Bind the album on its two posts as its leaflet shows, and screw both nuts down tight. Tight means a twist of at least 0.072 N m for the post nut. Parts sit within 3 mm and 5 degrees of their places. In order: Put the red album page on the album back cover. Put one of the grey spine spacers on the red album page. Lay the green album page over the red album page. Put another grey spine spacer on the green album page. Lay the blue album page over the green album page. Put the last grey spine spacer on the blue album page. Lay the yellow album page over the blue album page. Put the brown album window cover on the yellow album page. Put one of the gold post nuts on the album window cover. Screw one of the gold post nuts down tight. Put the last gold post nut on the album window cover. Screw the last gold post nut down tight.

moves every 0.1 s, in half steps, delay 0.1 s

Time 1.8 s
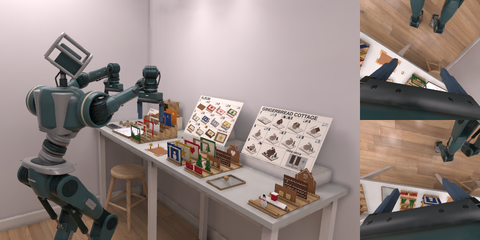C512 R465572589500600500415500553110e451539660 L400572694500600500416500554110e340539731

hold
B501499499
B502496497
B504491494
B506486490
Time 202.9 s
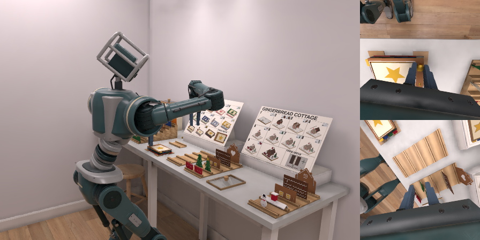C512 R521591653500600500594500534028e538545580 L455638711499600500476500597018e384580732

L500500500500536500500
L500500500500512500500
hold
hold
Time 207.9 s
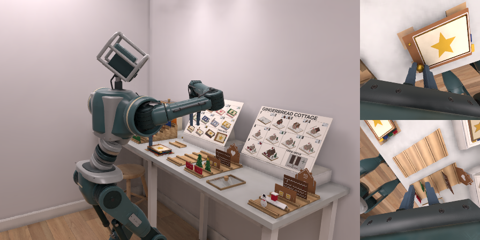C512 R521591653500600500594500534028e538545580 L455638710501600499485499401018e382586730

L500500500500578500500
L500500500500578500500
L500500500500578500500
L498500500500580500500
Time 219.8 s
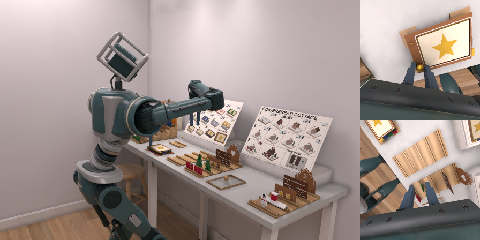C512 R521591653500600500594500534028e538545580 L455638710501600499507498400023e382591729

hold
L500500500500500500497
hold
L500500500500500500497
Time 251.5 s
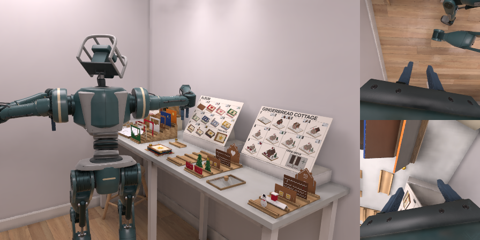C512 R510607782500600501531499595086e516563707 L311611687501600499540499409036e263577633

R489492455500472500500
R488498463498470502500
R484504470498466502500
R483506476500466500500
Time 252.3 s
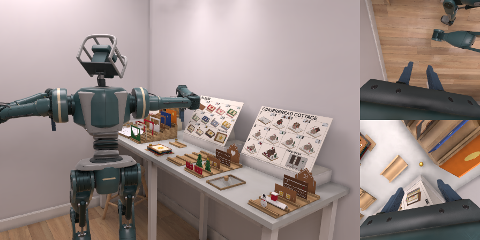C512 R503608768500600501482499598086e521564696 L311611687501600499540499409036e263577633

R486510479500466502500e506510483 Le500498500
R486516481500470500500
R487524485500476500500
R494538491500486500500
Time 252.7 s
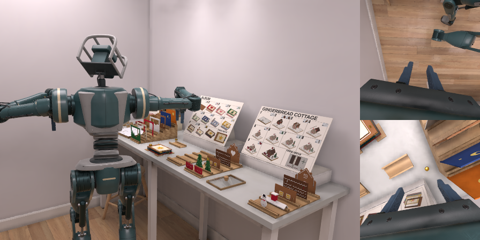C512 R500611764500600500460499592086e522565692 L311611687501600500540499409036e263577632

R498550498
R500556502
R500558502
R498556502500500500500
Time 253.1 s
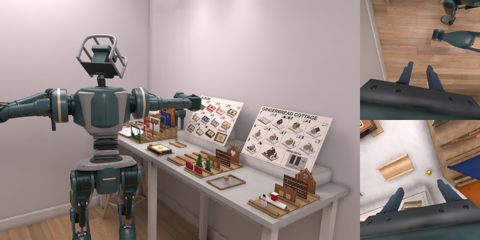C512 R500623764500600500458500591086e522565692 L311611687501600499540499409036e263577632

R497552503500500500508
R497542503
R498534502
R498528500
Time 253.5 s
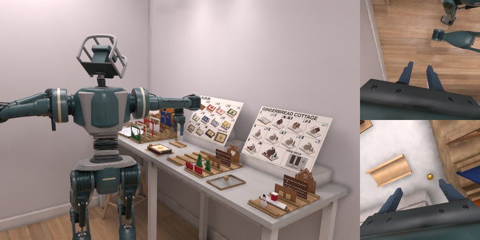C512 R499633764500600500458500591094e521565694 L311611687501600499540499409036e263577632

R498526500
R498524502
R500520502
R500516502
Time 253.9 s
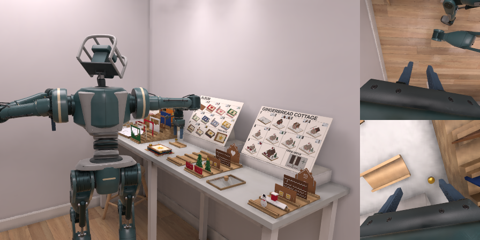C512 R499638764500600500458500591094e521565695 L310611687501600499540499409036e263577632

R500512502
hold
hold
hold
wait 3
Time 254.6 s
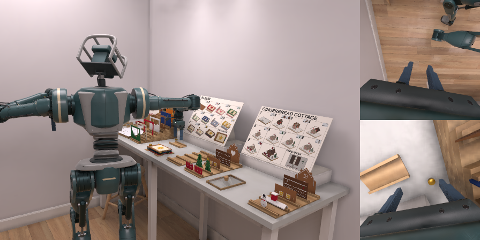C512 R499639765500600500458500591094e521565695 L311611687501600499540499409036e263577632

R502502500
R502504500
R500506500
R500506500
R500508500
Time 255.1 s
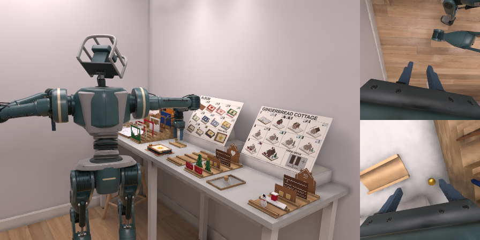C512 R499640765500600500458499591094e521565696 L311611687501600499540499409036e263577632

R500510500
R500510500
R500510500
R502510500
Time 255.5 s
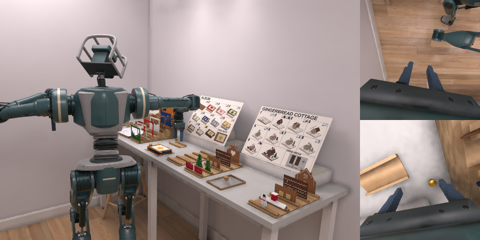C512 R499643765500600500458500591094e520565696 L311611687501600499540499409036e263577632

R502510500
R500508500
R500504500
R500504500
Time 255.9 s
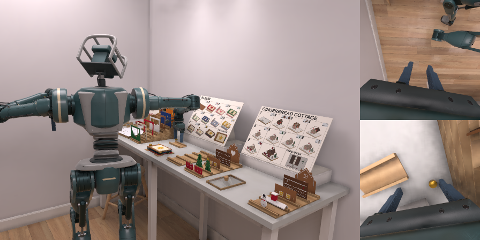C512 R499644765500600500458500591094e520565697 L311611687501600499540499409036e263577632

hold
hold
R500500500500500500496
hold
hold
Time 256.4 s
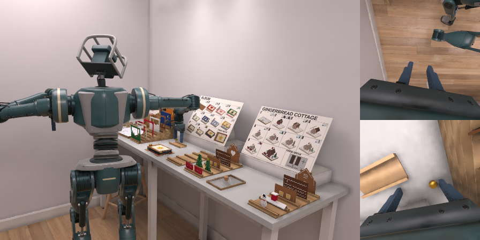C512 R499645765500600500458500591090e520565697 L311611687501600499540499409036e263577632

R500500500500500500496
hold
hold
R500500500500500500496
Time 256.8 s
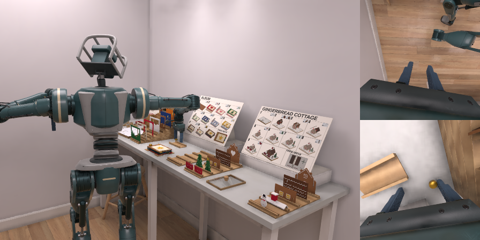C512 R499645765500600500458500591086e520565697 L311611687501600499540499409036e263577632

hold
R500500500500500500496
hold
R500500500500500500496
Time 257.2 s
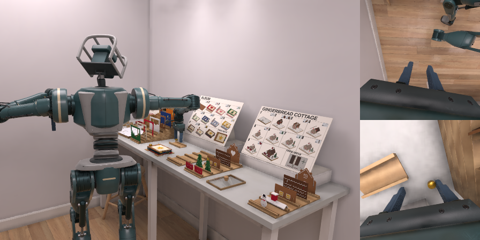C512 R499645765500600500458500591078e520565697 L311611687501600499540499409036e263577632

hold
R500500500500500500496
hold
R500500500500500500496
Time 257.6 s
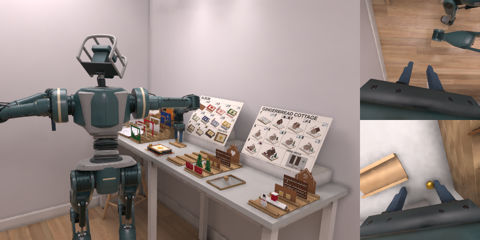C512 R499645765500600500458500591070e520565697 L311611687501600499540499409036e263577632

hold
R500500500500500500496
hold
R500500500500500500496
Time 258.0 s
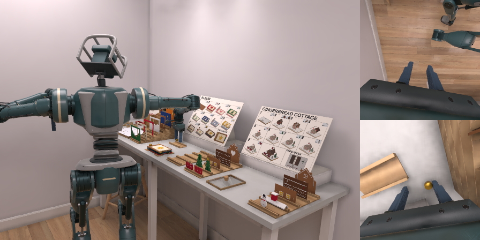C512 R499645765500600500458500591062e520565697 L311611687501600499540499409036e263577632

hold
R500500500500500500496
hold
R500500500500500500496
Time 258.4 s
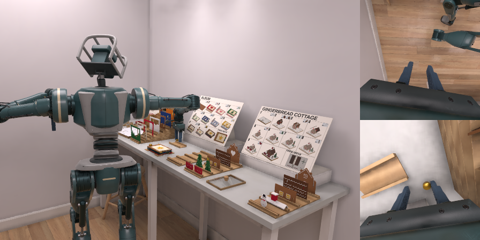C512 R499645765500600500458500591054e520565697 L311611687501600499540499409036e263577632

hold
R500500500500500500496
hold
R500500500500500500496
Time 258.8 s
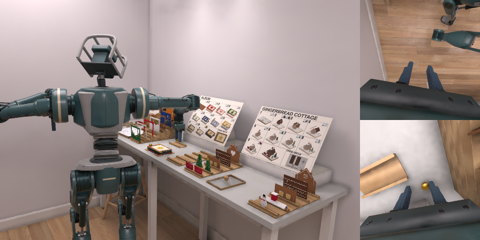C512 R499645765500600500458499591046e520565697 L311611687501600499540499409036e263577632

hold
R500500500500500500496
hold
R500500500500500500496
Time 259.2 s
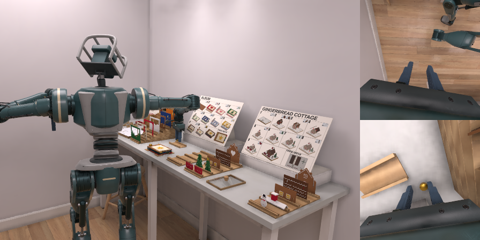C512 R499645765500600500458499591038e520565697 L311611687501600499540499409036e263577632

hold
R500500500500500500496
hold
R500500500500500500496
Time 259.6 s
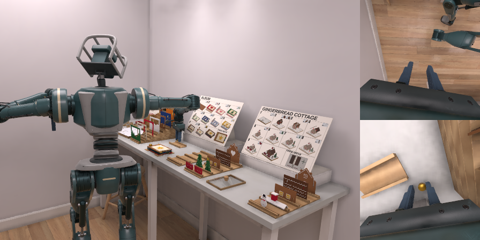C512 R499645765500600500458499591030e520565697 L311611687501600499540499409036e263577632

hold
hold
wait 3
R500500500500500500497
hold
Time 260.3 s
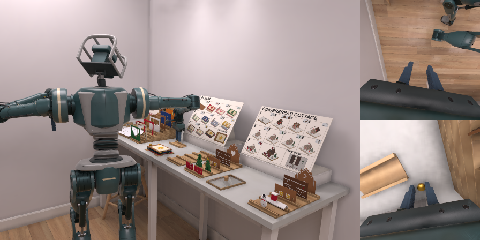C512 R499645765500600500458499591023e520565697 L311611687501600499540499409036e263577632

hold
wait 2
R500500500500500500496
hold
R500500500500500500496
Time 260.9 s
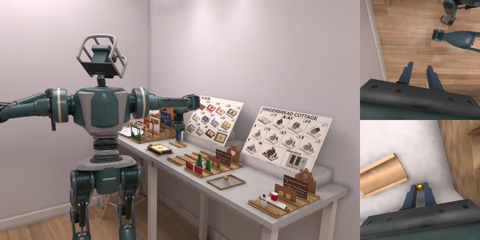C512 R499645765500600500458499591019e520565697 L311611687501600499540499409036e263577632

hold
R500500500500500500496
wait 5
R500496500 L500496500
R500486500e500488500 L500486500e500486500
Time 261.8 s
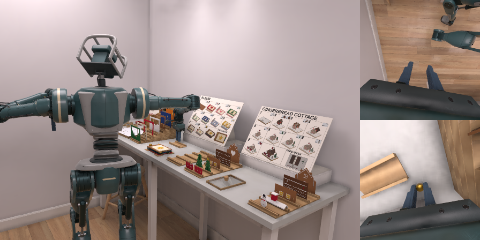C512 R499645765500600500458500591018e520565697 L311611687501600499540499409036e263577632

R500470500e500474500 L500472500e500472500
R500458500e500466498 L500458500e500464502
R500456500e501466496 L500456500e500464502
R500460500e500464498 L500460500e500464502
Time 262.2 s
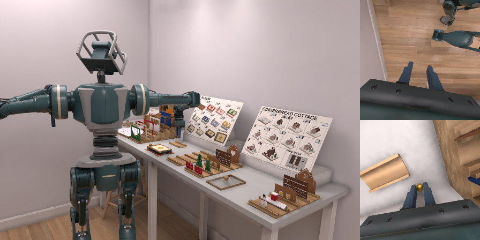C512 R499636765500600501458499591018e521559696 L310602687501600500540499409036e263570633

R500466500e500466500 L500466500e500466500
R500470498e500468500 L500468500e500468500
R500466500e500466500 L500466500e500466500
R500466500e500466500 L500466500e500466500
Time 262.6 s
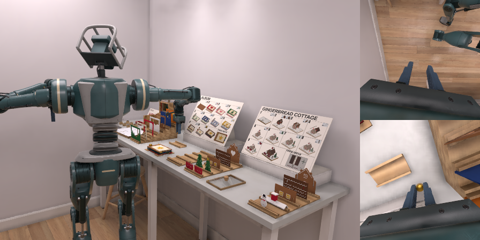C512 R499629765500600500458499591018e521551696 L311595687501600499540499409036e263562633

R500468500e500468502 L500470500e500468498
R500464500e500464500 L500466500e500466500
R500464500e500464500 L500464500e500464500
R500468500e500466500 L500466500e500464500
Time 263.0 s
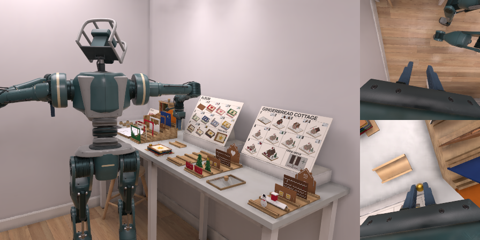C512 R499622765500600500458499591018e521545696 L310588687501600500540499409036e263557633

R500472502e500466502 L500472500e500466498
R500484500e499470504 L500484500e501474496
hold
L500500500
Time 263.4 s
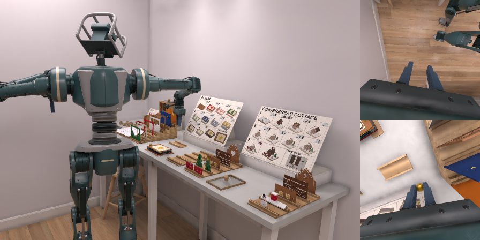C512 R499617765500600500458499591018e520538697 L311583687501600499540499409036e263550632

hold
hold
hold
R497498493500496500500
R493500484500490500500
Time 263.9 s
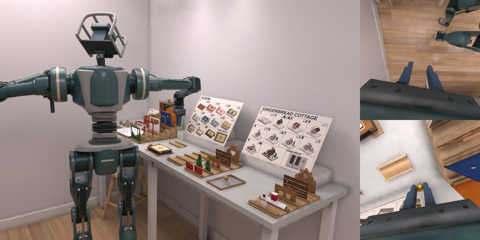C512 R499617765500600500458499591018e520538696 L310583687501600499540499409036e263550632

R489504475500486500500
R488506469500482500500
R484506462498476500500
R481506455498472500500
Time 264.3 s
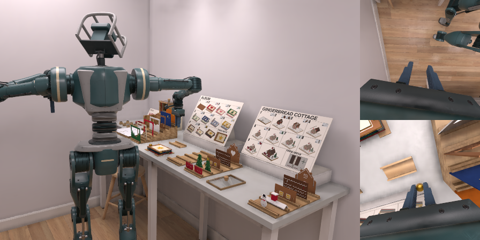C512 R497618759500600501447499585018e522538692 L310583687501600499540499409036e263550633

R480506451500470500500
R479506453500468500500e507502467 Le500500498
R476508458498468500500
R473510465500468502500
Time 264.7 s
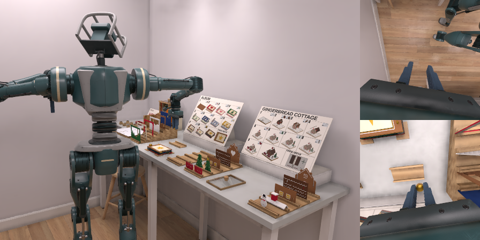C512 R492619749500600500429500570018e523537686 L310583687501600499540499409036e263550632

R471512465500468502500
R470508467500466500500
R470510467500466500500
R470512467500468500500
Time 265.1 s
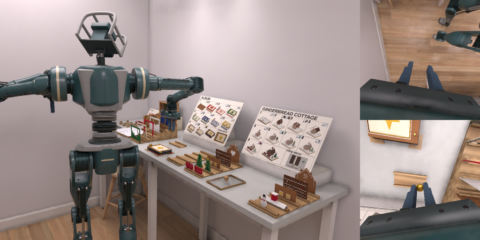C512 R486622741500600500413500550018e524537684 L310583687501600499540499409036e264550632

R470512467500468500500
R472510467500468500500
R472512467500466500500e500502500
R473512465498466500500e500502500
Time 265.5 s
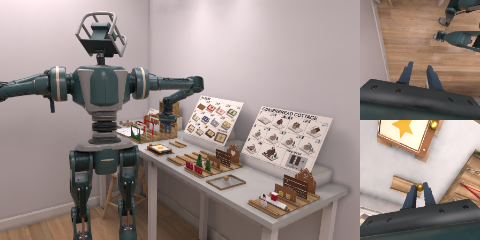C512 R480624734500600500404500527018e524536683 L310583687501600499540499409036e263550632

R471512465498468500500e502500502
R471512465500468500500e501500506
R470512467500466502500
R470510467500466502500
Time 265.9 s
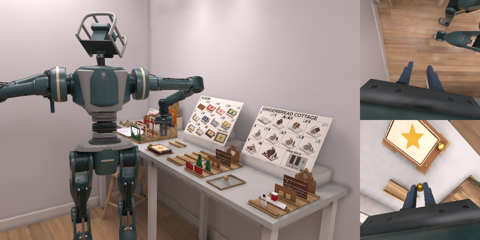C512 R474627726500600500400500502018e523536684 L310583687501600499540499409036e263550633

R474510468500468500500
R478512471500472500500
R482516478500480500500
R488516487500488500500
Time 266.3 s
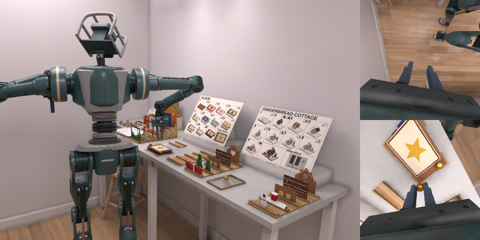C512 R468630720500600500402500479018e523536687 L310583687501600499540499409036e263550633

R495516495
R500514500
R502512502500500500500
R502510502
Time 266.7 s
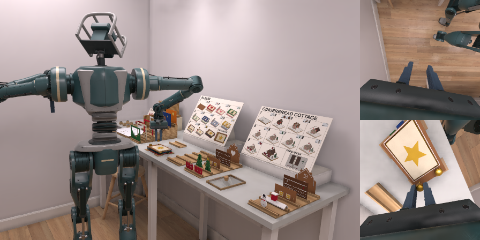C512 R467633719500600500403500476018e522537690 L311583687501600499540499409036e263550633

R502508500
R500506500
hold
hold
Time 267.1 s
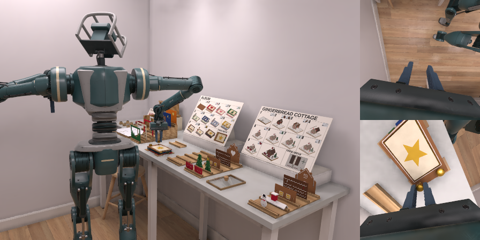C512 R467635719500600500403500476018e522537691 L311583687501600499540499409036e263550633

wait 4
R500500498
hold
R500502498
R500502498
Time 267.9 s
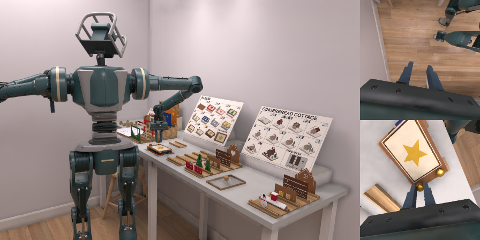C512 R467635719500600500403500476018e522537691 L310583687501600499540499409036e263550633

R500504498
hold
R498502500
R498502500
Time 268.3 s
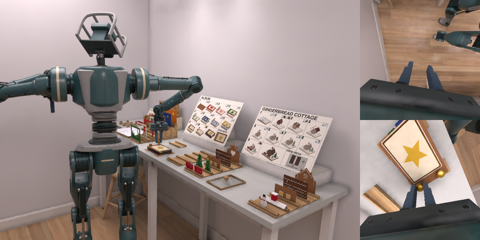C512 R467636718500600500403500476018e522537692 L310583687501600499540499409036e263550633

R500504500
hold
R502502500
R500502500
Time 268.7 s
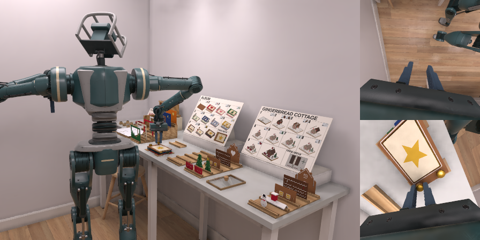C512 R467636718500600500403500476018e522537692 L310583687501600499540499409036e263550633

hold
R500502502
hold
R500502500
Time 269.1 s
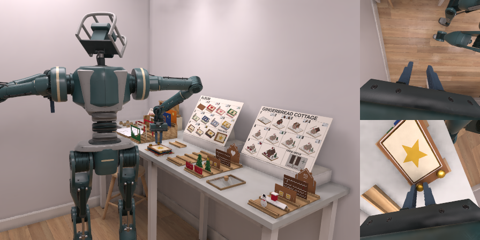C512 R467637719500600500403500476018e522537693 L310583687501600499540499409036e263550633

hold
R500502500
hold
hold
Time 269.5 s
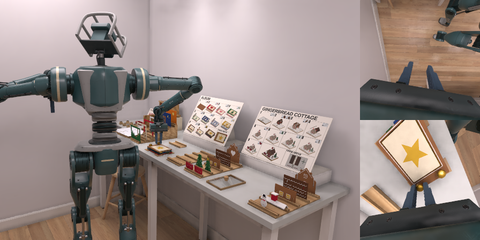C512 R467637719500600500403500476018e522537693 L311583687501600499540499409036e263550633

hold
R500500500500508500500
R500502500500524500500
R500502500500544500500
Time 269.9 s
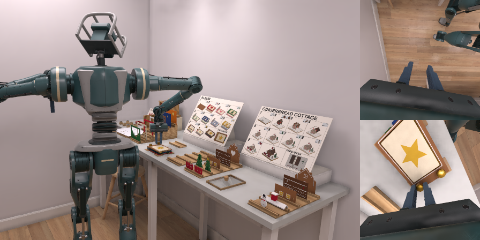C512 R467637719500600500401500484018e522537693 L310583687501600499540499409036e263550633

R500502500500564500500
R500502500500580500500
R500502500500588500500
R500502500500590500500
